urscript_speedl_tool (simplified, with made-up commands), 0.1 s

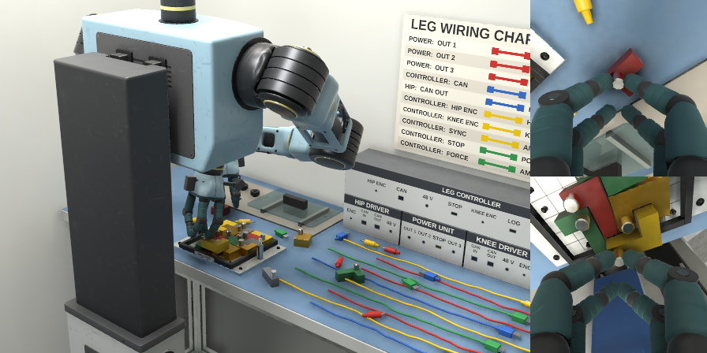R -138 720 1494, -16 96 -22, 51 -11 -85, 5, tips 19 -10 129, 19 11 130, -19 4 130, -19 -6 130. L -87 751 1733, 7 100 1, -19 0 98, 9, tips 18 12 131, 19 -13 132, -19 -10 131, -19 11 131. Base. Camera 787, 0 37 93, 100 -1 0

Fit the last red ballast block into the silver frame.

right: speedl(in_tool([0.006, -0.002, 0.003, 0.00, 0.00, 0.00]), a=5)
right: rq_move(255)
right: set_thumb([0.000, 0.000, 0.000])
right: set_index([0.000, -0.013, -0.012])
right: set_middle([0.000, 0.000, 0.000])
right: set_ring([0.000, 0.000, 0.000])
left: speedl(in_tool([0.000, 0.000, 0.000, 0.00, 0.00, 0.00]), a=5)
left: rq_move(235)
left: set_thumb([0.000, 0.000, 0.000])
left: set_index([0.000, 0.000, 0.000])
left: set_middle([0.000, 0.013, 0.000])
left: set_ring([0.000, -0.015, 0.000])
set_base([0.000, 0.000, 0.00])
